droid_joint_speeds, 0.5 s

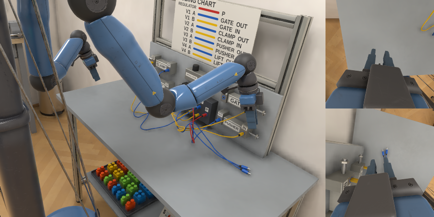R joints 17 27 89 -15 -103 43, 590 -430 199, 14 -30 -94, -90 -43 0, 25. L joints 38 -8 122 15 -100 -45, 386 380 128, 34 -7 -94, -19 -98 0, 25. Torso joints 763. Base. Camera -245 -858 702, 59 65 -48, 77 -64 8

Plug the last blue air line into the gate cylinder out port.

[0.07, -0.11, -0.49, -0.07, 0.47, 0.54, 0.74, 0.00, 0.00, 0.00, 0.00, 0.00, 0.00, 0.73, 0.000, 0.000, 0.000, 0.000]
